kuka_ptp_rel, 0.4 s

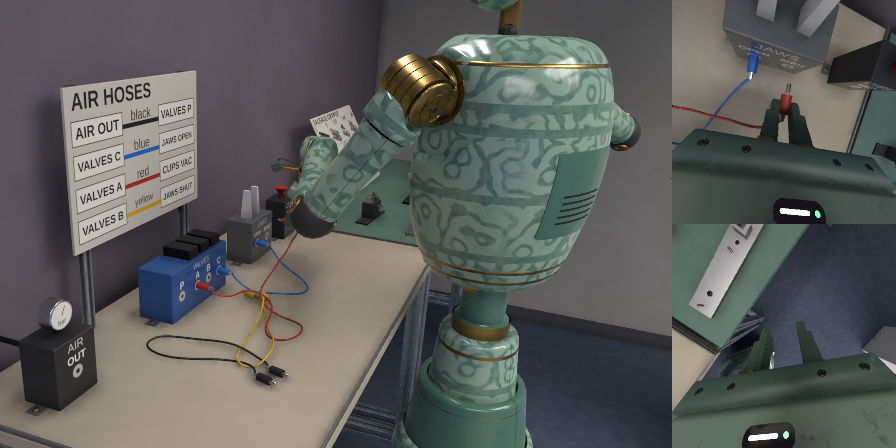R joints -20 66 4 128 71 -94 71, 338 -429 149, 30 -16 -94, -17 -98 11, 34. L joints 30 20 -41 100 51 -111 110, 496 154 109, 41 5 -91, 50 -85 18, 13. Torso joints 433. Base. Camera -710 1078 625, 71 -63 -32, -65 -76 6

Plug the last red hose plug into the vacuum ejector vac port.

R: PTP_REL {A1 -0.12, A2 0.17, A3 0.25, A4 0.24, A5 0.22, A6 -0.16, A7 0.22}
L: PTP_REL {A1 8.56, A2 -10.79, A3 -5.10, A4 -16.91, A5 -5.79, A6 8.72, A7 -1.21}
L: GRIP(0.3)
SET_torso({t1 -1.2})
